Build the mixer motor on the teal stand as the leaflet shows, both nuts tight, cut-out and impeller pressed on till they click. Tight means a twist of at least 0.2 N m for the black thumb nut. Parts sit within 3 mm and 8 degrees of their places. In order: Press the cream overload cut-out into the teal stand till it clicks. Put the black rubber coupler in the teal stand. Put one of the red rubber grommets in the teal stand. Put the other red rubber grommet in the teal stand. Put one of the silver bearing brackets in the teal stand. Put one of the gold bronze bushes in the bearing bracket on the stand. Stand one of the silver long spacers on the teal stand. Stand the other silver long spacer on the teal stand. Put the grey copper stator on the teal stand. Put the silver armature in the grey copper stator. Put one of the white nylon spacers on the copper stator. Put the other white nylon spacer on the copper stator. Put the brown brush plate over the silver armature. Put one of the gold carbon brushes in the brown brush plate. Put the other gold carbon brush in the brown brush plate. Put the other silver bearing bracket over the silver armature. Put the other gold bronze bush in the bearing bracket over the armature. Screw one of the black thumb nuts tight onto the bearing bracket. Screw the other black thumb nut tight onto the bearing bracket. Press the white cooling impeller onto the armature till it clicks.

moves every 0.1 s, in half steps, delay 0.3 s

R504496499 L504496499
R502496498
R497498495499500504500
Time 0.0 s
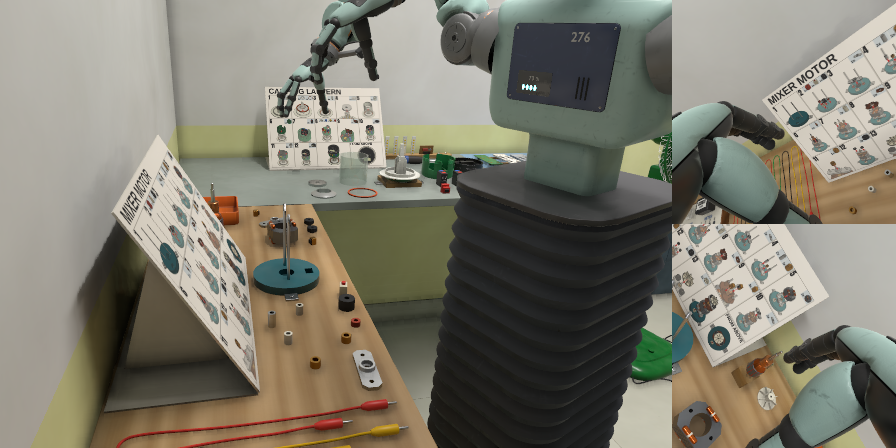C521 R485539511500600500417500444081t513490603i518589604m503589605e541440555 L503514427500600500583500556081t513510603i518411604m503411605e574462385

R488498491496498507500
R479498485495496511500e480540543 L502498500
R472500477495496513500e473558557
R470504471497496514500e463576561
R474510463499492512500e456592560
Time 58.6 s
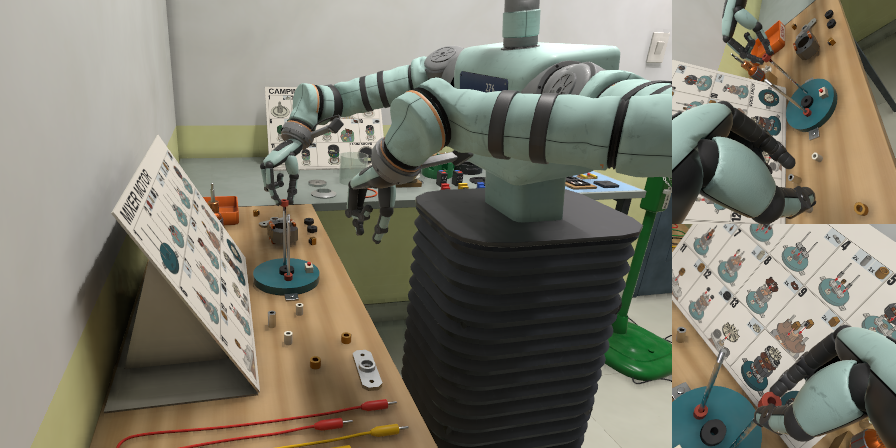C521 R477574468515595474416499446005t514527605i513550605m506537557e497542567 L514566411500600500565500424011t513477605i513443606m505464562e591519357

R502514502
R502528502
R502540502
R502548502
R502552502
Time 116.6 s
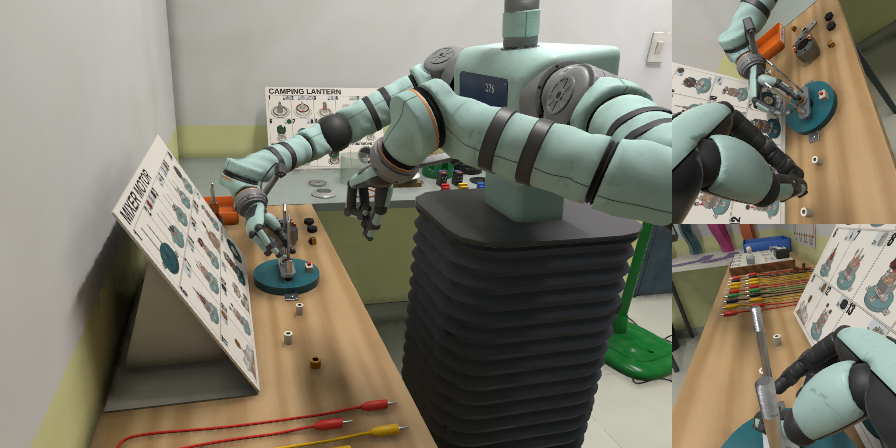C521 R480595454573564475469498405010t513524605i513555605m505536562e501556542 L513567412500600500565500424000t511467605i515458605m505463562e590533358

Lt502492498i501505498m500500499
Lm500500498
Lm500500497
Lt502492498i501507498
Lm500500497
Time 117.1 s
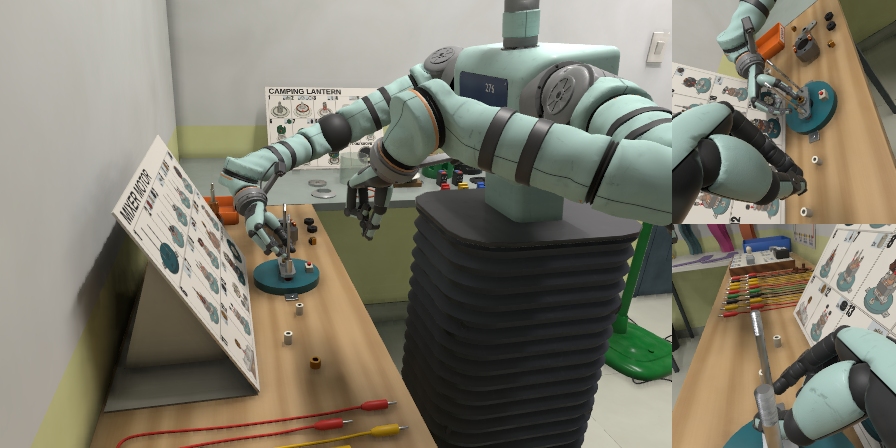C521 R480595454573564475469499405009t513524605i513555605m505536562e500556542 L513567412500600500565500424000t512465605i514457605m505463562e590533358

Lt501493498i500507498
Lt501496498i500505498m500500499
Li500504499m500500501
Lt502496499i501502500m500500502
Lt502497499i500500501m500500503
Lt502493498i501504498
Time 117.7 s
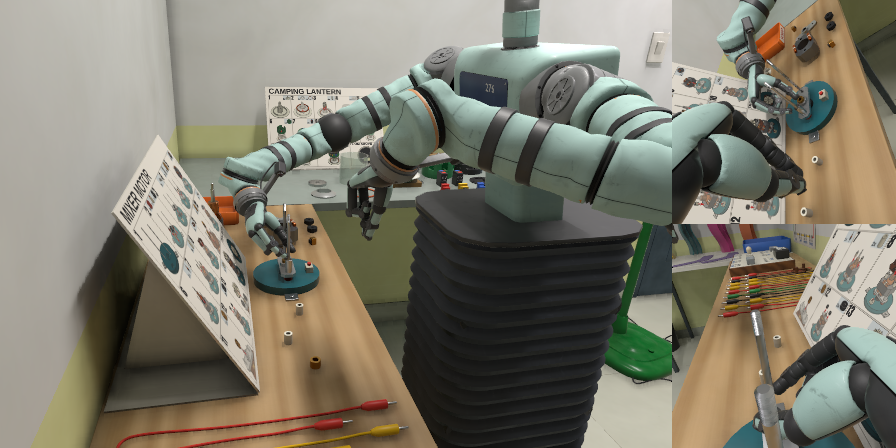C521 R480595454573564475469499405009t513524605i513555605m505536562e500556542 L513567412500600500565500424000t511465605i514458605m505463558e590533358

Lm500500501
Lt501493498m500500499
Lt501497499i499500500m500500499
Lm500500501
hold
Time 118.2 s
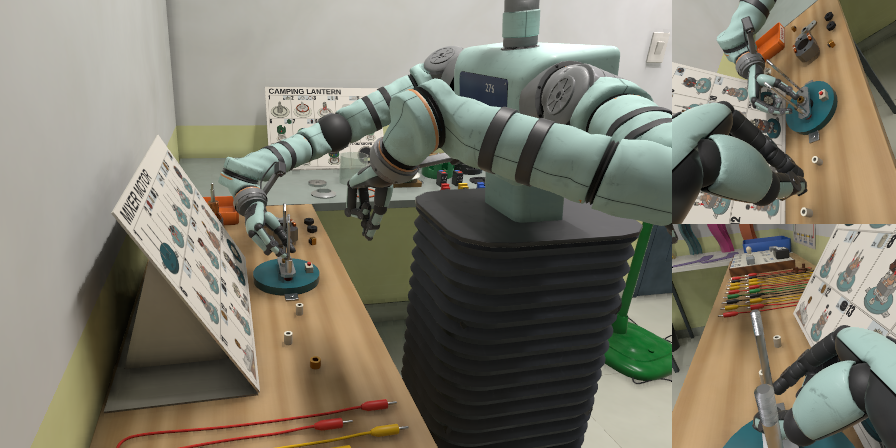C521 R480595454573564475469499405009t513524605i513555605m505536562e500556542 L513567412500600500565500424000t511466605i515458605m505463561e590533358

Lt502492498i501505498m500500501
Lt502492498i501506498m500500499
Li501505498m500500498
Lt502497499i500499500m500500499
Lm500500501
Lm500500502
hold
hold
Lm500500501
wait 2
R503474503
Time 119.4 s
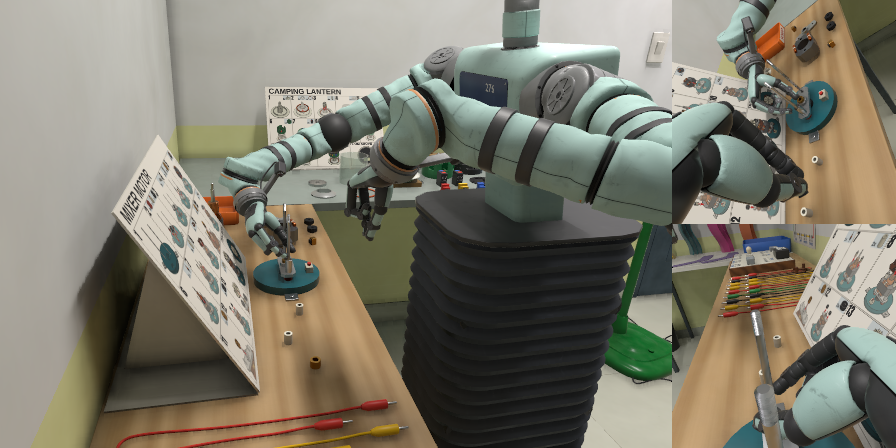C521 R480595454573564475469499405009t513524605i513555605m505536562e500556542 L513567412500600500565500424000t512467605i514459605m505463561e590533358

R502448502e487474513 Li499500500
R502428502e482462516 Lt501495499i499500500
R502416502 Lt501494499i500501500
R502410502 Lt502491498i501505498m500500499
R503414507500500500500 Lt502493498i501505498m500500497
R506432528502500509500
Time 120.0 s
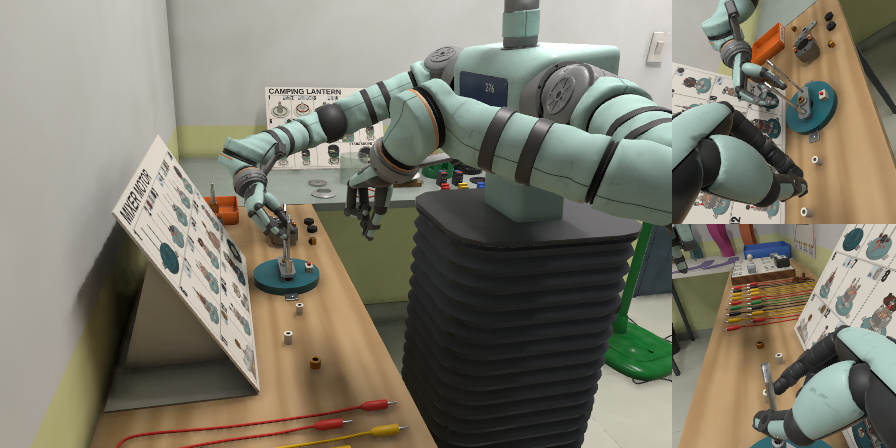C521 R480583454573564475469499405009t513524605i513555605m505536562e498551545 L513566412500600500565500424000t511466605i514457605m505463562e590533358

R511452552504498517500 Lt502493498i501506498
R514474573509498525500 Lt502492498i501507498m500500498
R514490589511498531500 Lm500500498
R517496596510498535500e514466593 Lt502494498i501506498m500500498
R517498596510496535500 Lt502496499i501504499m500500499
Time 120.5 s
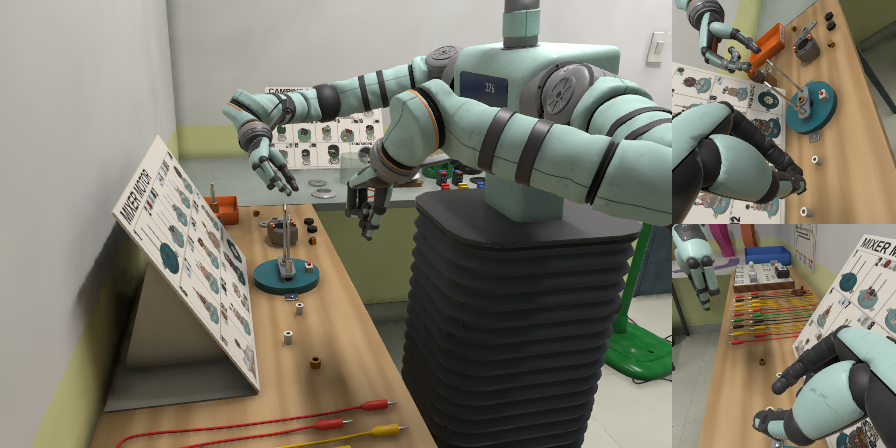C521 R481566461566571477469498405009t513524605i513555605m505536562e494541555 L513567412500600500565500424000t511465605i514457605m505463559e590533358

R517498596511496533500 Lm500500501
R517498596513498534500 Lt502496499i500502499m500500503
R519498597513498534500 Lt502495498i500503499
R519498597511496533500 Lt501495498
R517500596512496536500 Lt501496499i500501500m500500501
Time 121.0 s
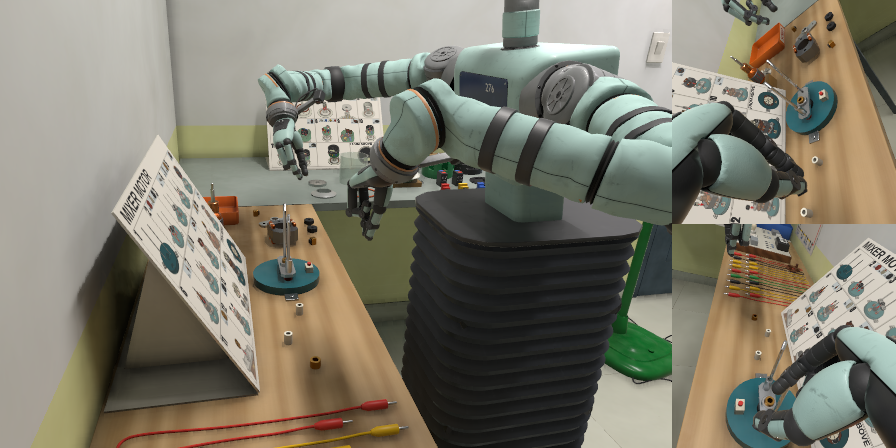C521 R485566487539591486471498404009t513524605i513555605m505536562e499532581 L513567412500600500565500424000t512466605i515457605m505463558e590533358

R517500594513498534500 Lt501494498i500503499m500500501
R516500582510498527500 Lt502493498i501504498
R512500562509498523500 Li501505498m500500499
R507500534 Lt502493498i501506498
Lt502492498i501507498m500500497
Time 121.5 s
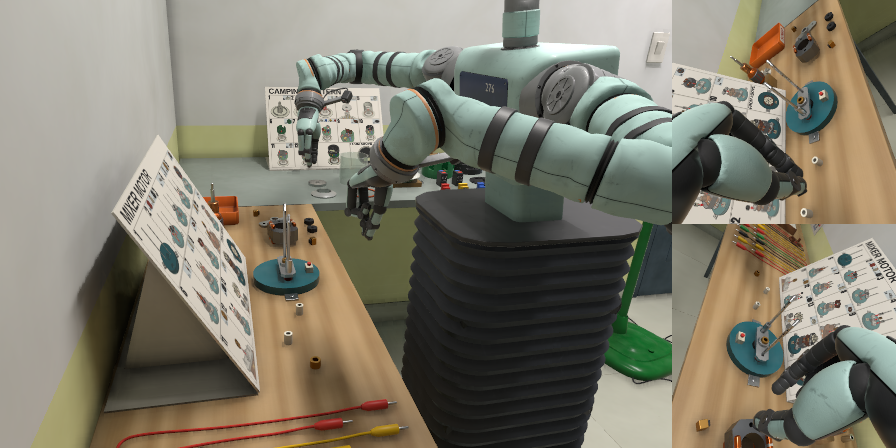C521 R489566513508600497472499404009t513524605i513555605m505536562e515521604 L513566412500600500565500424000t511465605i514457605m505463561e590533358

R500498502502498500500
Lt502494498i501506498m500500497
Lt502495499i500504499m500500499
Lt502495499m500500501
Lt502495499i500503499m500500503
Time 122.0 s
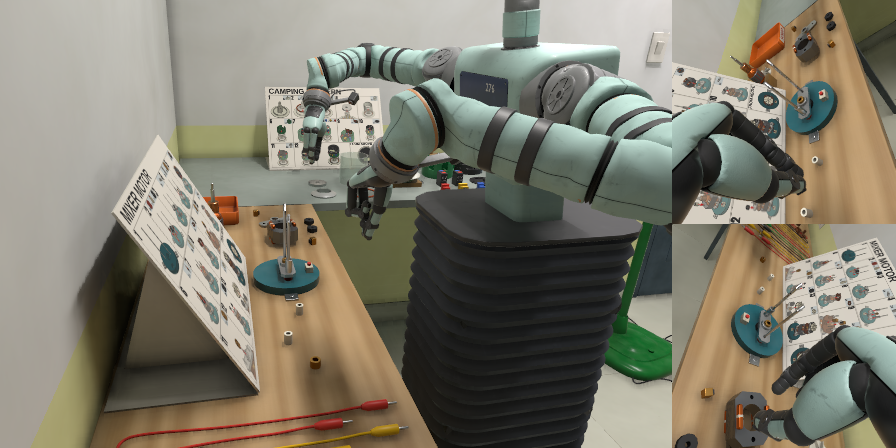C521 R489566520500600500474500404009t513524605i513555605m505536562e522517610 L513567412500600500565500424000t511465605i515457605m505463558e590533358

B506500500
B519499501
B532498502
B538498502
B535498502
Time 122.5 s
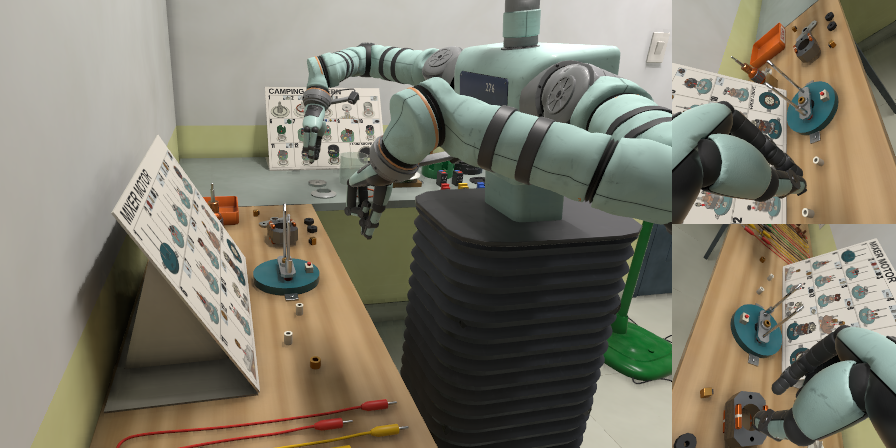C521 R489566519499600500474500404009t513524605i513555605m505536562e521517609 L512566412499600500565500424000t511465605i514457606m505463560e589533358

B524498501
hold
hold
hold
hold
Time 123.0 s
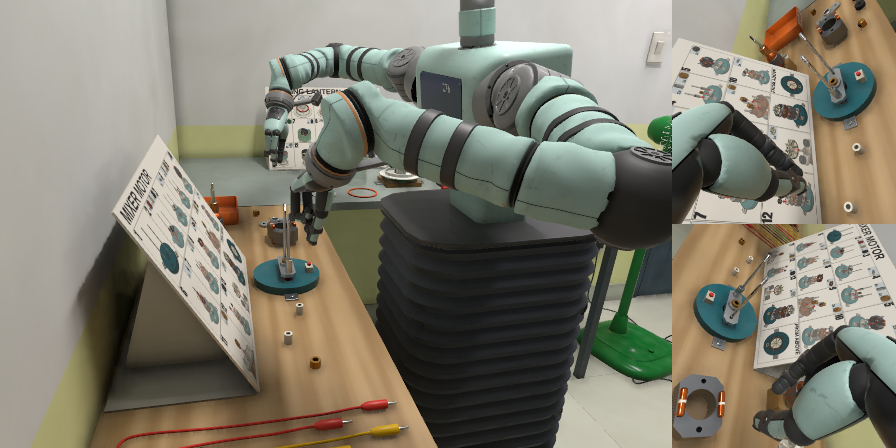C521 R469567516501600501474501403009t513524605i513555605m505536562e503517606 L493567408501600500565500424000t511465605i514457606m505463560e573533355

hold
hold
R500498500
hold
hold
